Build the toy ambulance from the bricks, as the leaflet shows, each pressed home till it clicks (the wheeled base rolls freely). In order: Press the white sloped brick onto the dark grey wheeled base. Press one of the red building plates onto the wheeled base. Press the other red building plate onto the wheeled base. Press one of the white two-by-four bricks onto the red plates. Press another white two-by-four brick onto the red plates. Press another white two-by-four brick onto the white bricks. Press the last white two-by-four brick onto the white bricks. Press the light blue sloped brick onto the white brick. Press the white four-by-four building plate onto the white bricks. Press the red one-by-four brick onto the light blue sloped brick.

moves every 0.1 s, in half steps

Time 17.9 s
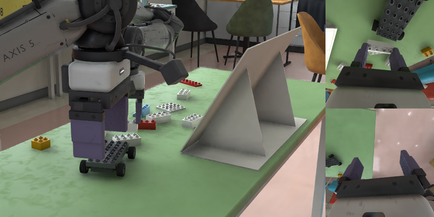C518 R478564402499600497479497402094e409547374 L476595524500600503400500506056e498552604

L474512446499538502500
L486514472499522502500
L494516489500510500500
L499514497
L500510500
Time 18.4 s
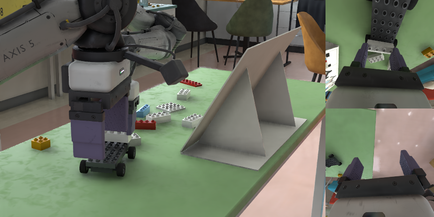C518 R478564402499600497479497402094e409547374 L473598518500600503402499521056e499555595

hold
hold
hold
L497508501500498500505
L495514502
L495514502500498500500
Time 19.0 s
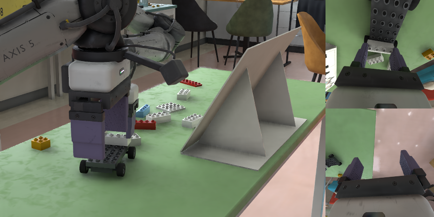C518 R478564402499600497479497402094e409547374 L473600518500600503402499520056e499556596

L497508501
L495510502
L492510503
L489510504
L488510503
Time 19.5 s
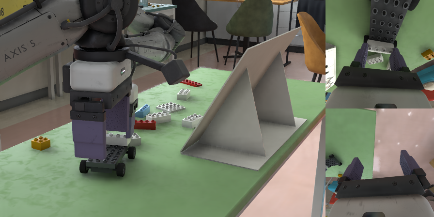C518 R478564402500600497479497402094e409547374 L473600518500600502402499519057e498556596

L492516503
L497522503
L499526502
L499530502
L500530504
